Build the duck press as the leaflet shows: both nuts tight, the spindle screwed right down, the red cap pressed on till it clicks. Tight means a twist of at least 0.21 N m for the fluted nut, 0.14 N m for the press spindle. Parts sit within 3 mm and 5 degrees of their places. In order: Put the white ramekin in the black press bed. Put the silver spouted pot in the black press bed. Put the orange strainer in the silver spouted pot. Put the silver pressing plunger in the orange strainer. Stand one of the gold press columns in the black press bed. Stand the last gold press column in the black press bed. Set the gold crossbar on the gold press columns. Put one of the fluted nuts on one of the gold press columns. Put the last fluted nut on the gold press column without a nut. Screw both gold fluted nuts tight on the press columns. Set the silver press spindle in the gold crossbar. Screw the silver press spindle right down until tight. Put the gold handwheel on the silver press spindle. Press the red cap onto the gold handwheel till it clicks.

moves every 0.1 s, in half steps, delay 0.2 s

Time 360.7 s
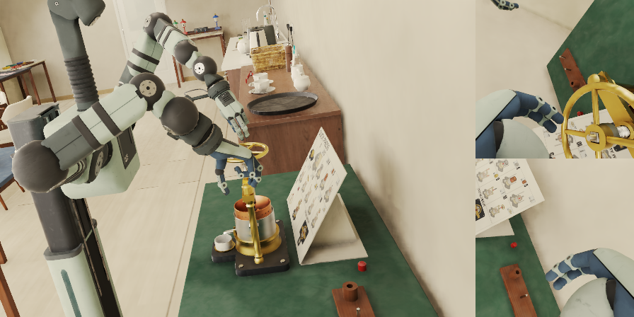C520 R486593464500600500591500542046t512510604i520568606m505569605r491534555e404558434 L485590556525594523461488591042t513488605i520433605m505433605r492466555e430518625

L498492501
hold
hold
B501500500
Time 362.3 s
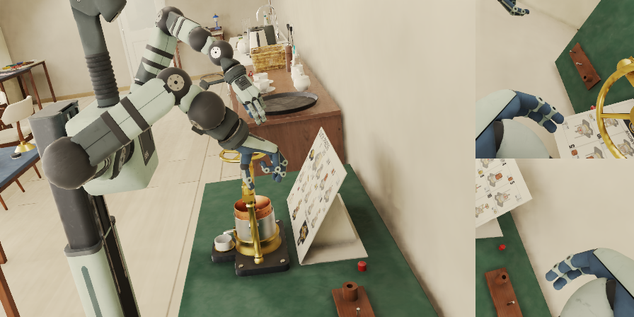C520 R499593465501600500591499542046t512510604i520568606m505569605r491534555e418558434 L498584556525594522462489592042t513488605i520433605m505433605r492466555e443517626

hold
L489496502
hold
Rt500501500m500499500
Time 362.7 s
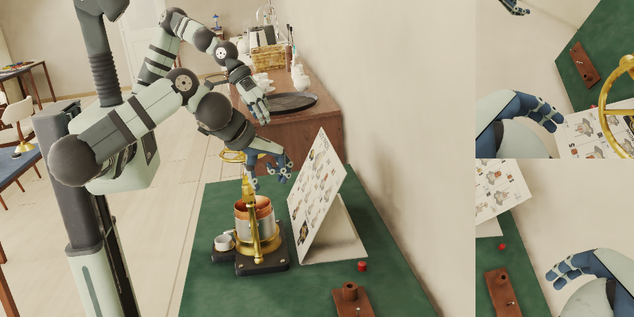C520 R501593465500600500591500542046t512510604i520568606m505569605r491534555e418558434 L500585556525594522462488592042t513488605i520433605m505433605r492466555e444517626

R512510521t500502500i499499500 L499500523498496501500
R526524545t501510499i499495499m500495499r500500499 L496498551496488505500
R542538558500498500500t500501500i500499500m500499500r500500501 L495496578495482506500
R556552561500496500500r500500501 L498496596492478506500
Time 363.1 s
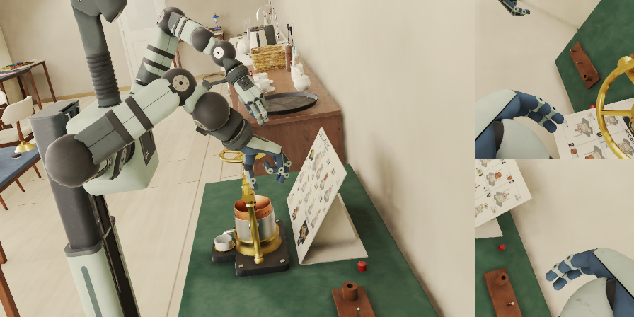C520 R503596469500600500591500542041t513513604i520567605m505567605r491534555e421556435 L500585561522595522458489590042t513488605i520433605m505433605r492466555e442517630

R564562555 L502498605492476506500
R569564547 L506500605493476507500
R569566545501498497500 L508502604493476507500e475532570
R569570545 L508502604492478506500e481546576
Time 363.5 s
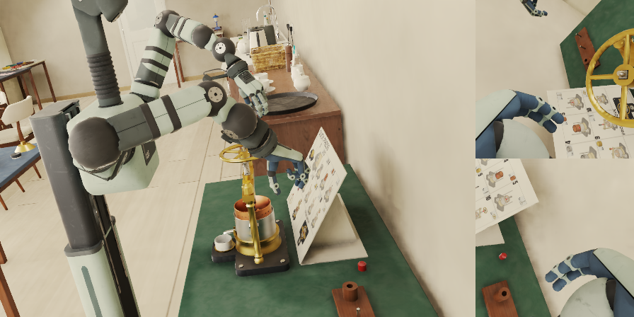C520 R515607480499600500590501543042t513512604i520567606m505567605r491534556e434552442 L500585580515597520445492583042t513488605i520433605m505433605r492466555e435521646

R567572544499498498500 L507502606492478506500e485554573
R562572545499496498500 L509502605492476506500e486554565
R559576544 L508502604491476504500e487560560
R557580544502498499500 L506504605491476504500e484558555
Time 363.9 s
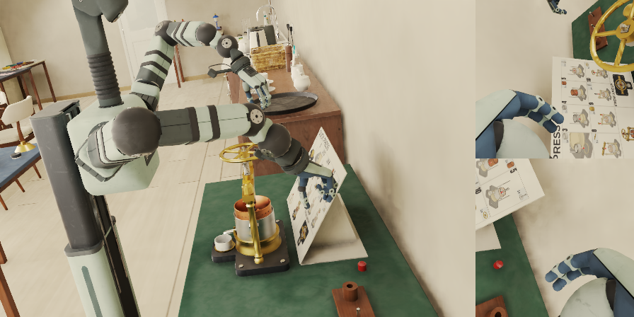C520 R531623490499600499589501545043t512512604i520567606m505567605r491534556e451555451 L502586603507599515432494573042t513488605i520433605m505433605r492466555e431532662

R554582543502498499500 L505510603491476504500e483558546
R551586543501498497500 L502512603492476503500e481556540
R547588540 L498516600492476503500
R544586540499498498500 L495518598491478501500
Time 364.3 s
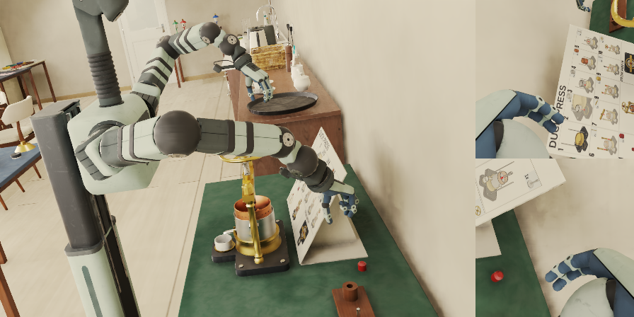C520 R543642500499600500588501547043t512512604i520567606m505567605r491534556e465565463 L504588626502600508419497559042t513488605i520433605m505433605r492466555e426546674

R539588539 L492520583491480501500
R533590541501498497500 L490518567494484502500
R523582533501498497500 L493512539498490501500
R511570524
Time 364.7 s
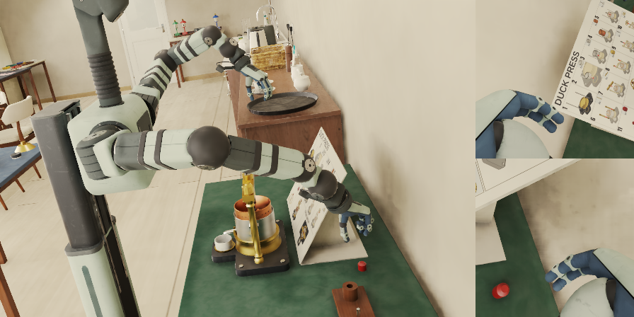C520 R553662509499600500588501548043t512512604i520567606m505567605r491534556e475580478 L503592647500600501411500546042t513488605i520433605m505433605r492466555e420556680

R503542512500498500500
R498514504
R497500499
hold
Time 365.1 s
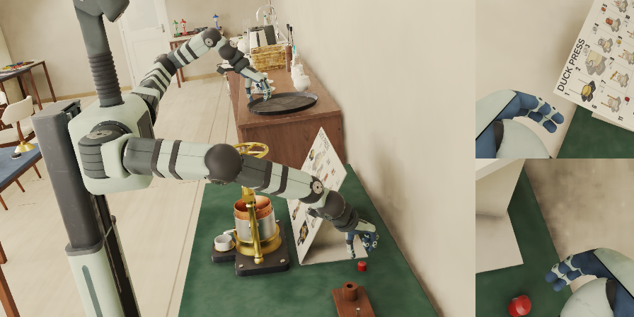C520 R556675514499600500587501549043t512512604i520567606m505567605r491534556e476589485 L503594650500600500410500543042t513488605i520433605m505433605r492466555e420557680

hold
hold
L498498497
L498498494
R498496497
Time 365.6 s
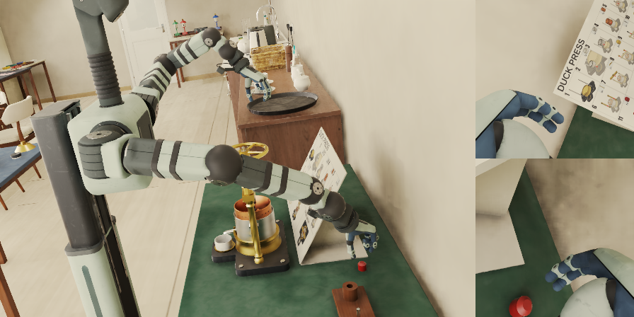C520 R556675514499600500587501549043t512512604i520567606m505567605r491534556e476589485 L503594650500600500410500543042t513488605i520433605m505433605r492466555e420557680

hold
hold
R497502499
R496516498
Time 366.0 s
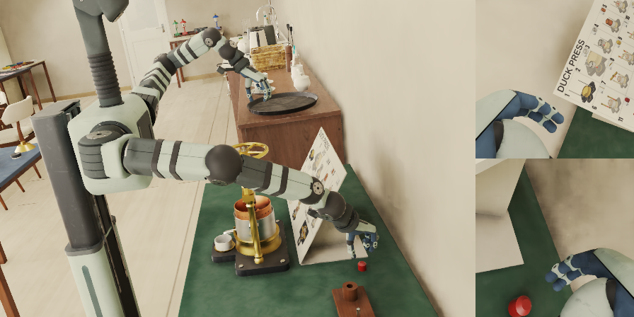C520 R556674514500600500587501549043t512512604i520567606m505567605r491534556e476589485 L503593649500600500410500543042t513488605i520433605m505433605r492466555e420557680

R493530497
R492532498
R493530500
R494528499
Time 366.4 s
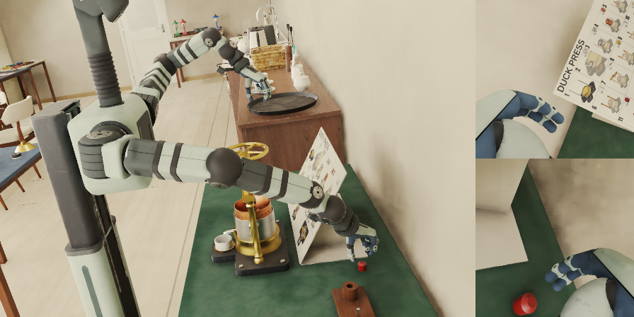C520 R555679514499600499587501549043t512512604i520567606m505567605r491534556e476593487 L503594649500600500410500543042t513488605i520433605m505433605r492466555e420557680

R494526499
R496514501
hold
hold
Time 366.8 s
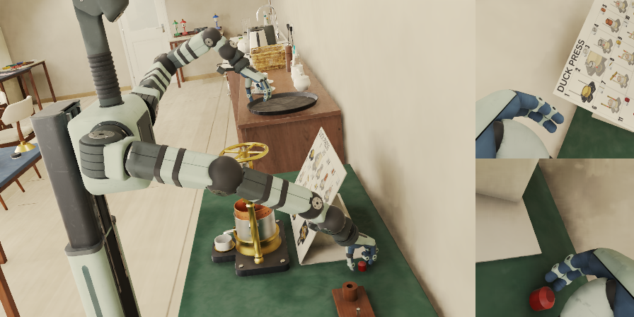C520 R555685514499600500587501549043t512512604i520567606m505567605r491534556e475598489 L503594649500600500410500543042t513488605i520433605m505433605r492466555e420557680

hold
hold
R499498496
R499496496
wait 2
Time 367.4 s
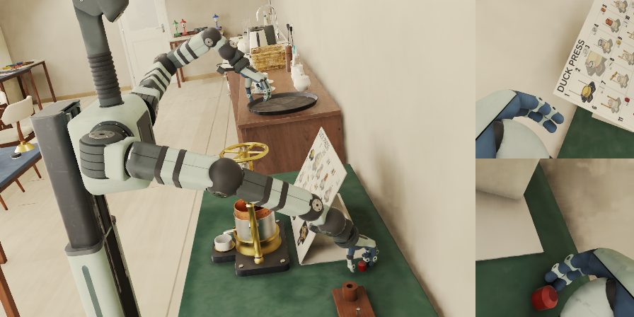C520 R555685514499600500587501549043t512512604i520567606m505567605r491534556e475598490 L503594649500600500410500543042t513488605i520433605m505433605r492466555e420557680

R498498497
hold
R497498499
hold
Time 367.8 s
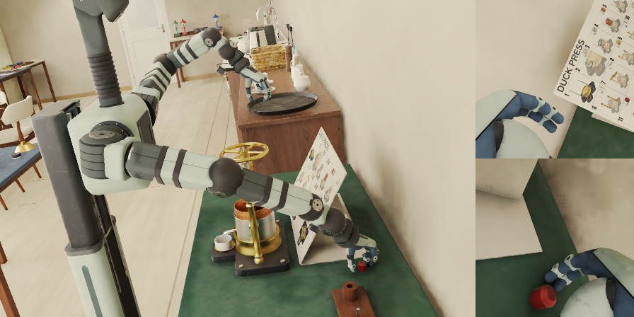C520 R555685514500600500587501549043t512512604i520567606m505567605r491534556e475598490 L503593649500600500410500543042t513488605i520433605m505433605r492466555e420557680

hold
hold
R496498501
hold
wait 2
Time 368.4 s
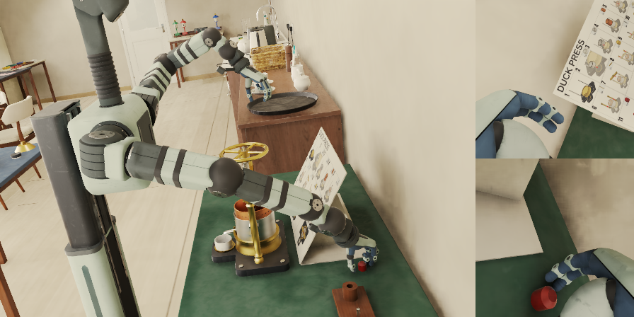C520 R555685514500600500587501549043t512512604i520567606m505567605r491534556e475598490 L503594649500600500410500543042t513488605i520433605m505433605r492466555e420557680

R496498498t500504500i500496500m500496500
Rt500505500i500495500m500495500
Rt500505500i500494500m500495500
Rt500504500i500494500m500495500
Rt500504500i500494500m500495500
Rt500504500i500493500m500495500
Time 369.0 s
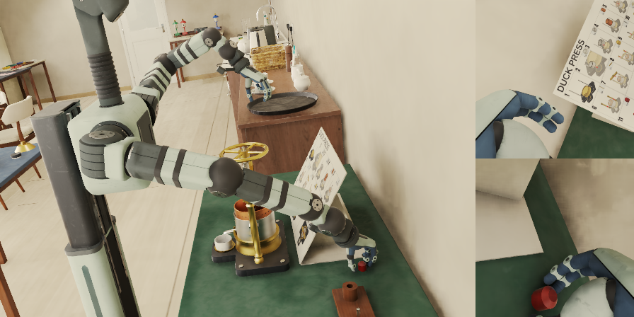C520 R555685514500600500587501549033t513516604i520561606m505562605r491534556e475598490 L503593649500600500410500543042t513488605i520433605m505433605r492466555e420557680

Rt500504500i500493500m500495500
Rt500504500i500493500m500494500
Rt500504500i500493500m500494500
Rt500504500i500493500m500494500
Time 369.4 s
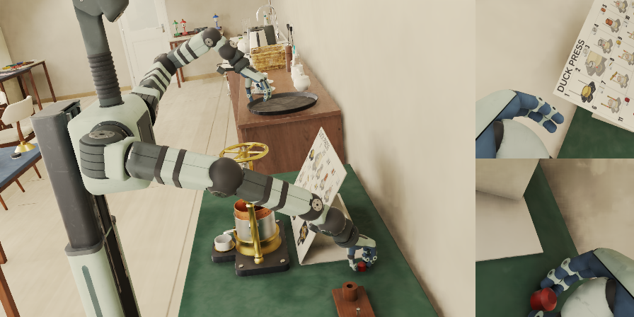C520 R555685514500600500587501549021t513521604i520553606m505555606r491534556e475598490 L503594649500600500410500543042t513488605i520433605m505433605r492466555e420557680

Rt500501500i499497499m500499499
Rt501512497i498494497m500495497r500500499
Rt502523492i498490495m499491495r500500497
Rt503529488i498487494m499488494
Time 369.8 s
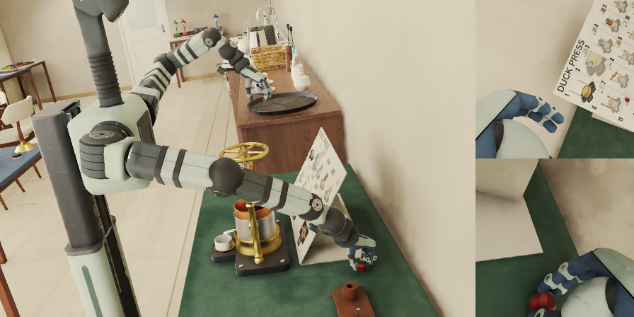C520 R555685514500600500587501549016t513521605i520549606m505552605r491534556e475598490 L503593649500600500410500543042t513488605i520433605m505433605r492466555e420557680

Rt503527489
R496494498t503526489i496486494m500486494r500500498
R496486498r500500498
R496474498r500500498
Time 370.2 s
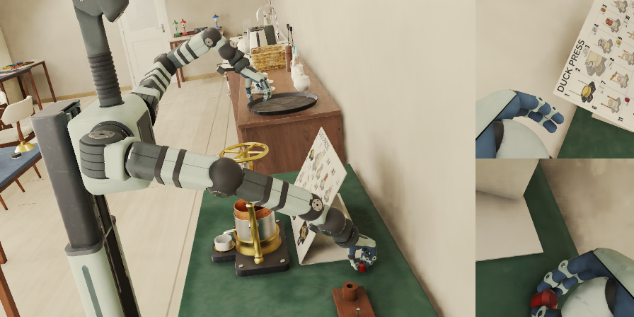C520 R555685514499600500587501549012t512525604i522548605m505551605r491534553e476598489 L503594649500600500410500543042t513488605i520433605m505433605r492466555e420557680

R496460498
R497460499m498485492r500500498
hold
Rt503519494i498489496m497488495r500501498
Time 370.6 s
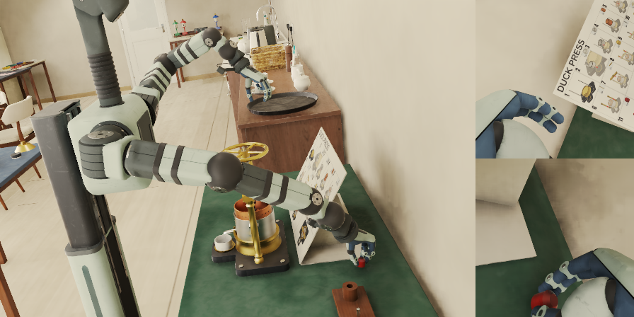C520 R555679514500600500587500549013t512525604i520548605m507552606r492534551e476591486 L503593649500600500410500543042t513488605i520433605m505433605r492466555e420557680

Rt503519494i498490496m497489495r500501498
R497498499
R489480495502494499500r500501499e498492482
R478450489501484497500e491464455
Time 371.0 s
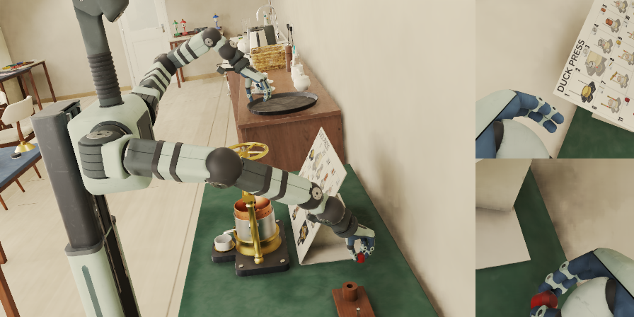C520 R555678514499600500587501549013t513524604i519548605m505551605r491535548e476591486 L503594649500600500410500543042t513488605i520433605m505433605r492466555e420557680

R464424483501474497500
R453406481502468499500t501521492i499489496r500501499
R448402485502466499500t501524491i498488496m500489495
R447402490502464499500t502526490i498487495m499487494
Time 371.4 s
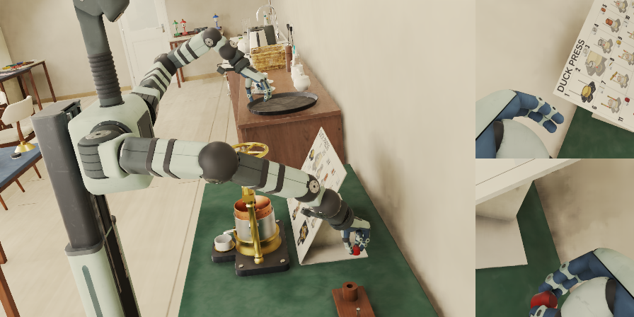C520 R549666512501600500579499561013t514524604i519548605m505551605r491536547e472578473 L503593649500600500410500543042t513488605i520433605m505433605r492466555e420557680

R446406496500464500500t502527489
R444408500500464500500i497487494
R442410503503464501500
R442412511503464501500e469454480
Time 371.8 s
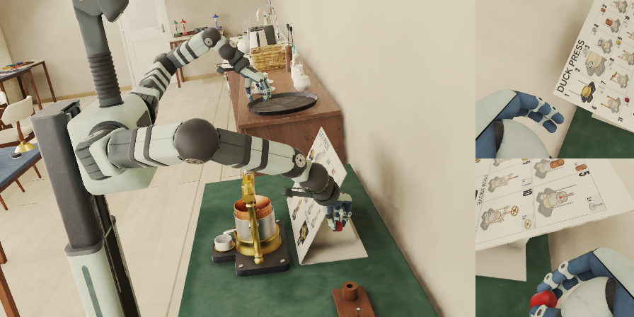C520 R538644510503600501560498580011t513525604i521547606m503550605r491537546e465562463 L503593649500600500410500543042t513488605i520433605m505433605r492466555e420557680

R439412517500464500500
R436412524500464500500
R435418530503464501500
R433422534503464501500
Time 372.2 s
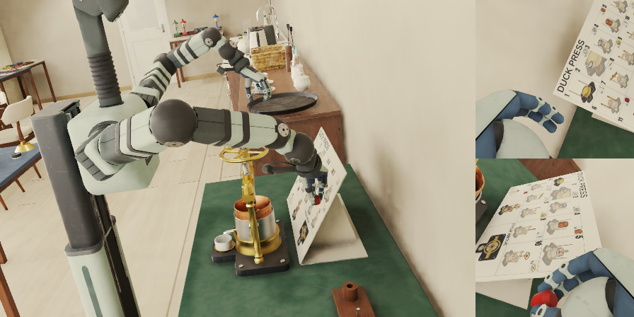C520 R525625513503600503536496593012t513525604i520548606m503550605r491537546e457550459 L503593649500600500410500543042t513488605i520433605m505433605r492466555e420557680

R432428539501464502500t501525489i497486494m501487493
R433432548501464502500
R435436557503464501500
R433440561503464501500
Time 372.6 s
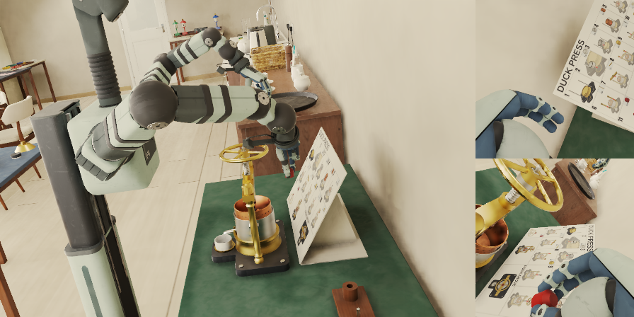C520 R511609521502600505509495599011t513525604i521548606m503550605r491537546e451541460 L503593649500600500410500543042t513488605i520433605m505433605r492466555e420557680

R433450565502466499500
R433462572502468499500e509486523
R436474580503476501500
R446488583501490502500
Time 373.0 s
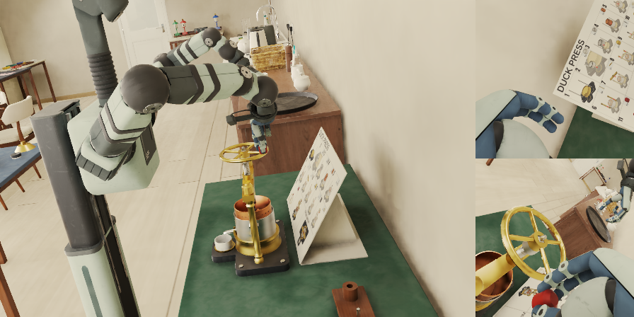C520 R496596536502600506482494598011t512526604i521548605m503551605r491537546e450536464 L503593649500600500410500543042t513488605i520433605m505433605r492466555e420556680

R461502578
R476516565
R489516541
R496508515i496485494m502486493
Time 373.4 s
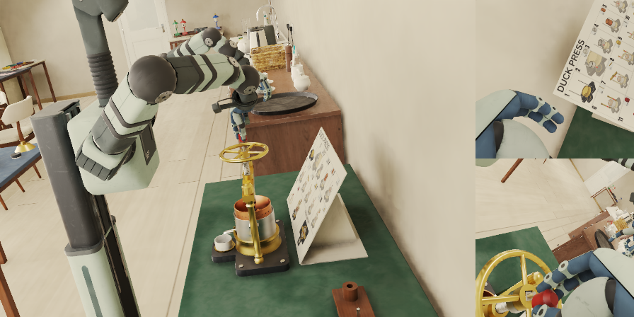C520 R486595554501600507475494597011t512526604i521548605m503551605r491537546e454534472 L503594650500600500410500543042t513488605i520433605m505433605r492466555e420556680

hold
hold
Rt503522492i495488495m498487494
Rt504518494i496491496m497489495
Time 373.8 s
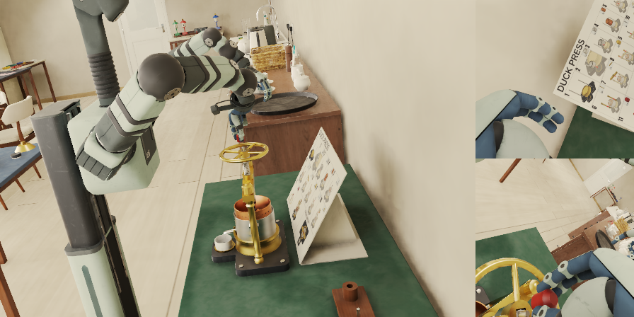C520 R485597558500600507475493597011t510525603i522546605m507552606r491537546e455534473 L503593649500600500410500543042t513488605i520433605m505433605r492466555e420556680

Rt506518495
R499500498i498491496
Rt506519494m500488495
hold
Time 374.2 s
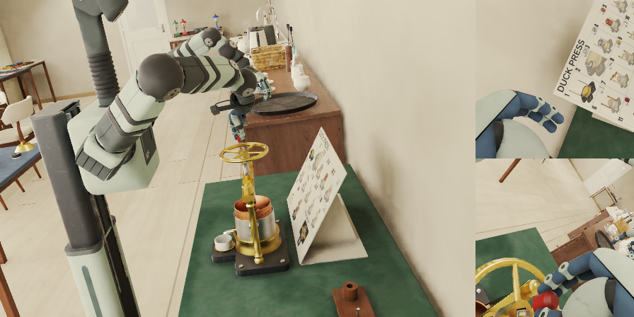C520 R485597558500600507475493597012t510524604i520547605m504552605r491537546e455534473 L503594650500600500410500543042t513488605i520433605m505433605r492466555e420556680

hold
R500502493
R501506487
R499510488t503520493i497489495
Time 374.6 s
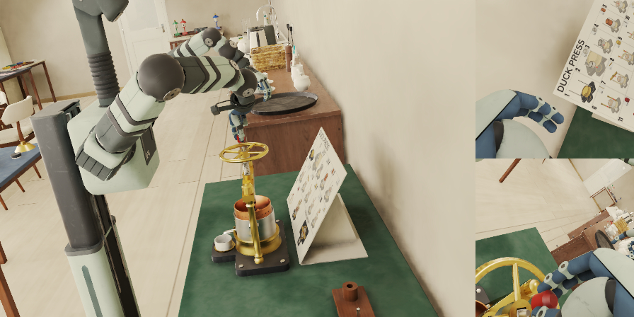C520 R486597558501600507475493597012t512524604i521547605m505551605r491537546e455535473 L503593649500600500410500543042t513488605i520433605m505433605r492466555e420556680

R498512494
R498508497
hold
hold
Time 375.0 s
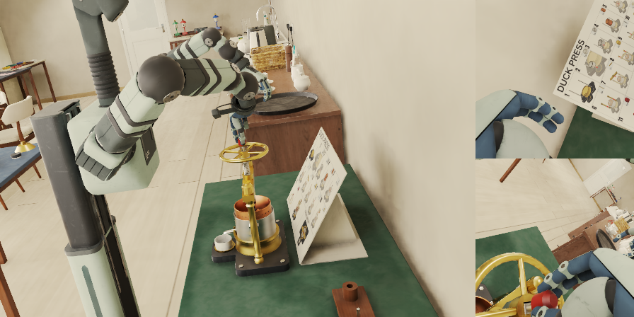C520 R486600556500600507475493597012t512524604i521547605m505551605r491537546e456535472 L503593649500600500410500543042t513488605i520433605m505433605r492466555e420556680

hold
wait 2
R499504498
R499508498
R497508499
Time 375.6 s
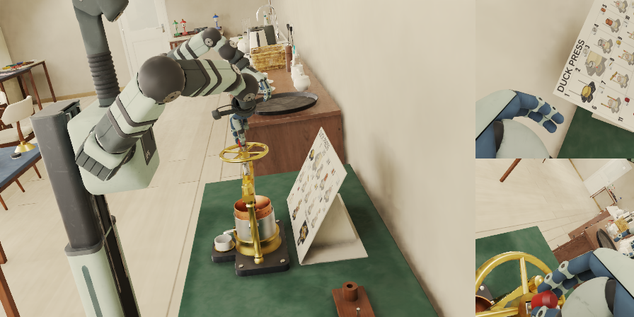C520 R486600556501600507475493597012t512524604i521547605m505551605r491537546e456535472 L503593649500600500410500543042t513488605i520433605m505433605r492466555e420556680

R496506498
R498504497
hold
hold
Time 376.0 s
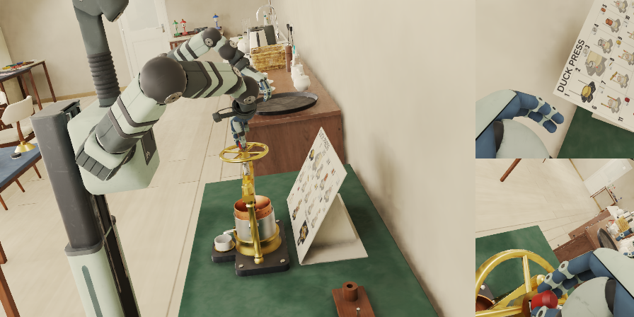C520 R486602556501600507475493597012t512524604i521547605m505551605r491537546e456536472 L503594649500600500410500543042t513488605i520433605m505433605r492466555e420556680

Rt505520493
hold
hold
hold
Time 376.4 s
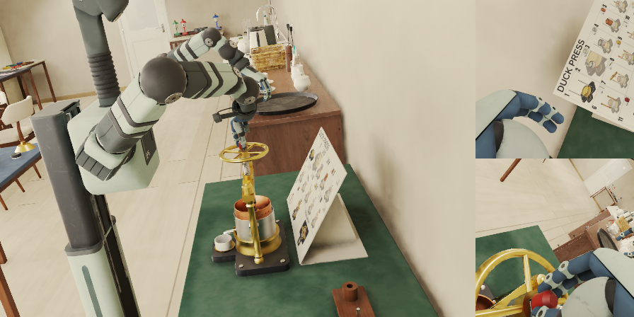C520 R486602556501600507475493597012t513524604i521547605m505551605r491537546e456536472 L503594649500600500410500543042t513488605i520433605m505433605r492466555e420556680

R495500496
hold
Rt503521492i497488495m500489494
Rt503524491i496487495m500487494
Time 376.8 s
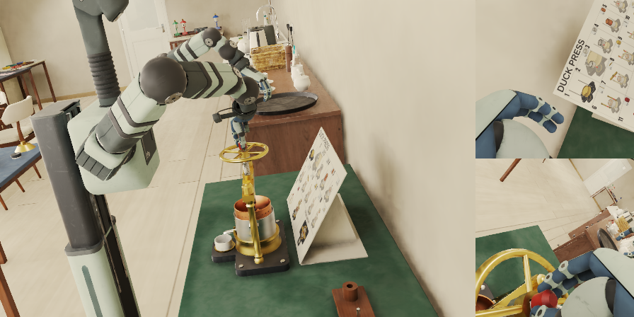C520 R486602556501600507475493597012t513525604i521548605m505551605r491537546e456536472 L503594650500600500410500543042t513488605i520433605m505433605r492466555e420556680

Rt504526489i496485494m500486493
R497502495
R497506495
R497510495
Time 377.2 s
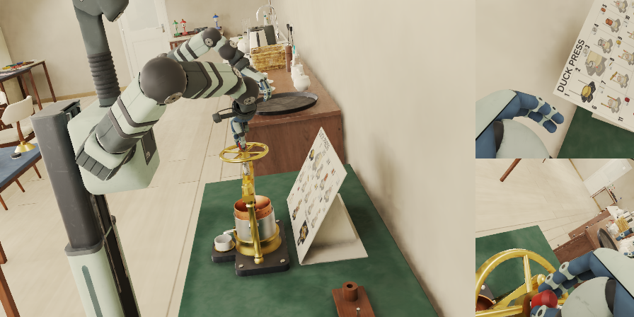C520 R486602556501600507475493597012t513525604i520548606m506551605r491537546e456536472 L503594650500600500410500543042t513488605i520433605m505433605r492466555e420556680

R498510497
R497508495
R497508495
R497510495
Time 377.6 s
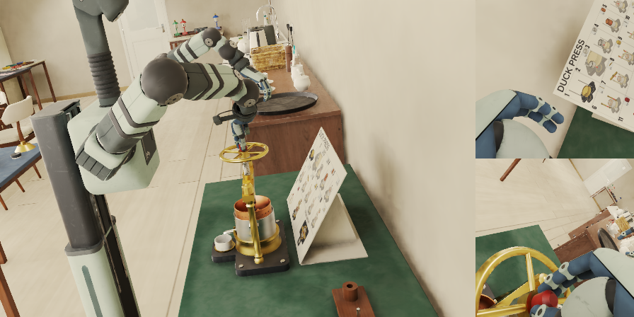C520 R486603556501600507475493597012t514525604i520548606m506551605r491537546e457537472 L503594650500600500410500543042t513488605i520433605m505433605r492466555e420556680

R497510495
R497512495
hold
hold
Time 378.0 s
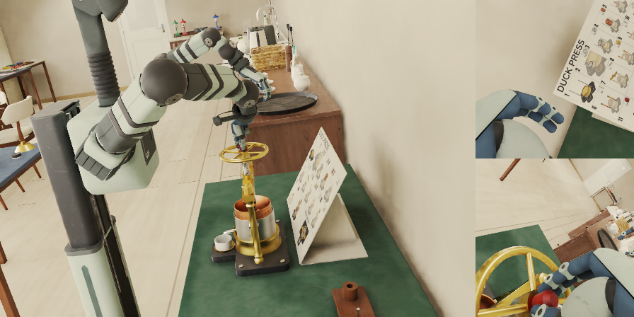C520 R486604556501600508475493597012t514525604i520548606m506551605r491537546e457537472 L503593649500600500410500543042t513488605i520433605m505433605r492466555e420556680

R498504494
R498498494
R498494494
R497492492
R495492493
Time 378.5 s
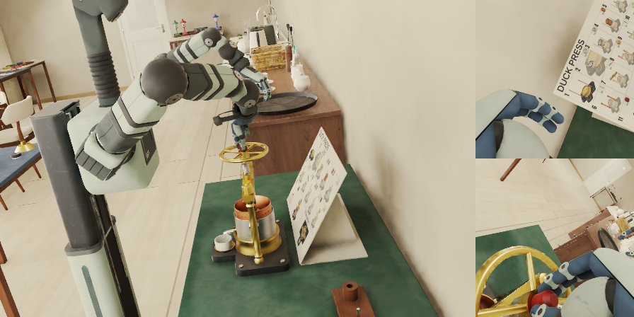C520 R486604556501600507475493597012t514525604i520548606m506552606r491537546e457537472 L503594650500600500410500543042t513488605i520433605m505433605r492466555e420556680

hold
Rt502525490m498484492
R497492495
hold
R497490495
hold
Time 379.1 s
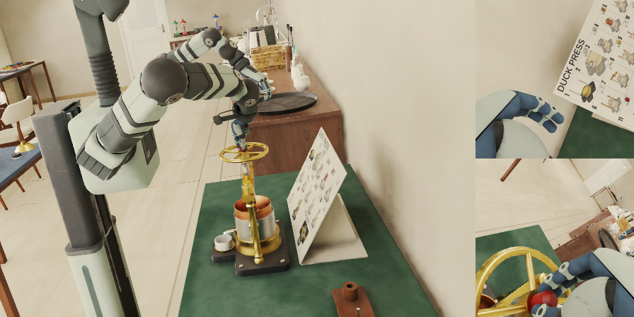C520 R486603556500600507475493597012t513526604i520548606m506552606r491537546e457536472 L503594650500600500410500543042t513488605i520433605m505433605r492466555e420556680

Rt502522491i497487494m499486492
Rt503524491i497486494m499484492
Rt503525489i497485493m499484491
hold
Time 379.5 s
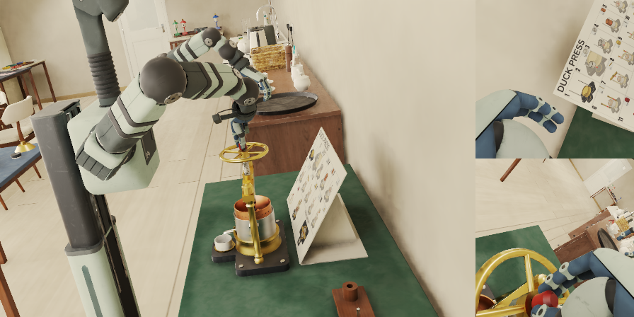C520 R486602556501600507475493597012t513525604i519548606m506552606r491537546e456536472 L503594650500600500410500543042t513488605i520433605m505433605r492466555e420556680

R499496496m497485492
R499492496i499486494
R499488496
R499488496
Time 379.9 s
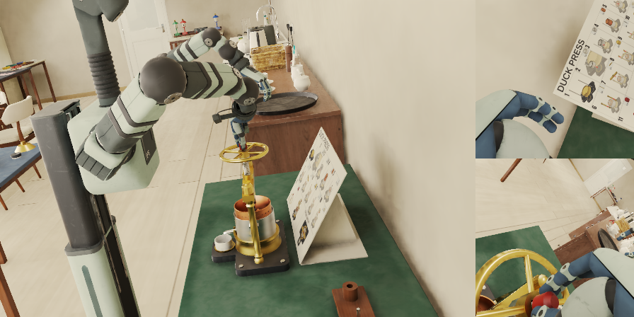C520 R486602556500600507475493597012t512525604i518548606m506551605r491537546e456536472 L503593650500600500410500543042t513488605i520433605m505433605r492466555e420556680

R498490497t503523491i499488495m498486493
Rt501518494i499491496m499489495
R497496499
Ri498494498m500488494
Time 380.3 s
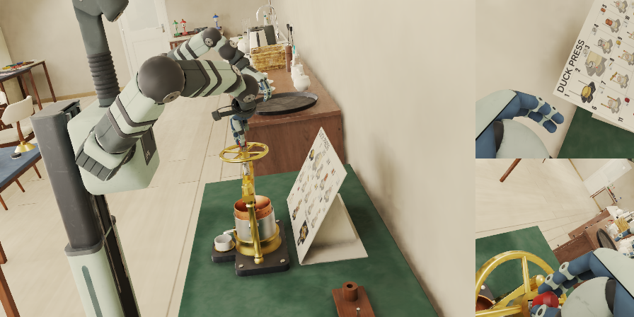C520 R486600556500600507475493597010t514526604i520545604m504551605r491537546e456535472 L503593649500600500410500543042t513488605i520433605m505433605r492466555e420556680

hold
hold
R497500499
R496500501
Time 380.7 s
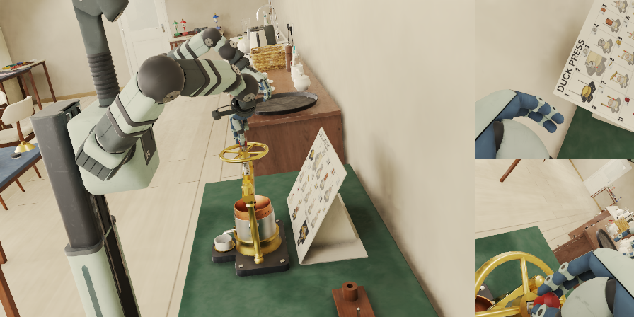C520 R486600556501600507475493597011t513525604i519546605m504551605r491537546e455535472 L503594649500600500410500543042t513488605i520433605m505433605r492466555e420556680

R496500501
hold
hold
hold
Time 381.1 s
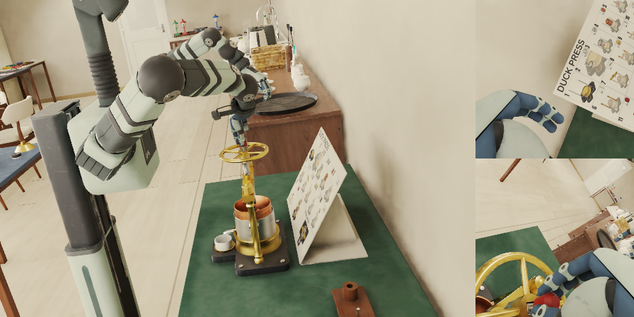C520 R486600556501600507475493597011t513525604i519546605m504551605r491537546e456535472 L503594649500600500410500543042t513488605i520433605m505433605r492466555e420556680

R498500497501500502500
R496500498501500504500t499517494
hold
hold
R499502498
